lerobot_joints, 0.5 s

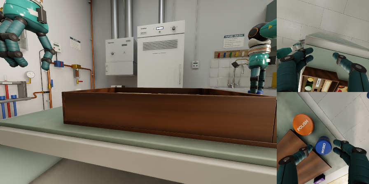R joints 104 87 -67 55 -82 99 -125, 550 -556 911, -3 4 -100, 48 -87 -5, 54, tips 0 -36 145, 12 35 147, -12 35 147. L joints 120 74 -62 99 -74 106 45, 508 226 996, 0 0 -100, 98 -19 0, 51, tips 0 35 146, 12 -33 147, -12 -33 147. Torso joints 357. Base. Camera 182 -13 943, 99 -14 -9, -14 -99 0
{"right_j1.pos": 103.9, "right_j2.pos": 87.4, "right_j3.pos": -66.6, "right_j4.pos": 55.0, "right_j5.pos": -82.2, "right_j6.pos": 99.4, "right_j7.pos": -125.2, "right_grip.pos": 43, "right_thumb_x.pos": 0.0, "right_thumb_y.pos": -36.3, "right_thumb_z.pos": 145.4, "right_index_x.pos": 11.5, "right_index_y.pos": 35.3, "right_index_z.pos": 146.6, "right_middle_x.pos": -11.5, "right_middle_y.pos": 35.1, "right_middle_z.pos": 146.5, "left_j1.pos": 120.2, "left_j2.pos": 74.1, "left_j3.pos": -62.4, "left_j4.pos": 98.9, "left_j5.pos": -73.9, "left_j6.pos": 106.4, "left_j7.pos": 45.2, "left_grip.pos": 41, "left_thumb_x.pos": 0.0, "left_thumb_y.pos": 35.0, "left_thumb_z.pos": 145.6, "left_index_x.pos": 11.5, "left_index_y.pos": -33.5, "left_index_z.pos": 146.6, "left_middle_x.pos": -11.5, "left_middle_y.pos": -33.5, "left_middle_z.pos": 146.8, "t1.pos": 356.5, "forward.pos": 0.0, "left.pos": 0.0, "turn_left.pos": 0.0}

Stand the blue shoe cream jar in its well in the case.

{"right_j1.pos": 103.9, "right_j2.pos": 87.4, "right_j3.pos": -66.6, "right_j4.pos": 55.1, "right_j5.pos": -82.2, "right_j6.pos": 99.4, "right_j7.pos": -125.2, "right_grip.pos": 30, "right_thumb_x.pos": 0.0, "right_thumb_y.pos": -27.5, "right_thumb_z.pos": 145.5, "right_index_x.pos": 11.5, "right_index_y.pos": 26.7, "right_index_z.pos": 146.6, "right_middle_x.pos": -11.5, "right_middle_y.pos": 26.5, "right_middle_z.pos": 146.6, "left_j1.pos": 120.2, "left_j2.pos": 74.1, "left_j3.pos": -62.4, "left_j4.pos": 98.9, "left_j5.pos": -73.9, "left_j6.pos": 106.4, "left_j7.pos": 45.2, "left_grip.pos": 41, "left_thumb_x.pos": 0.0, "left_thumb_y.pos": 35.3, "left_thumb_z.pos": 145.9, "left_index_x.pos": 11.5, "left_index_y.pos": -33.8, "left_index_z.pos": 146.7, "left_middle_x.pos": -11.5, "left_middle_y.pos": -33.8, "left_middle_z.pos": 146.9, "t1.pos": 356.5, "forward.pos": 0.0, "left.pos": 0.1, "turn_left.pos": 0.0}
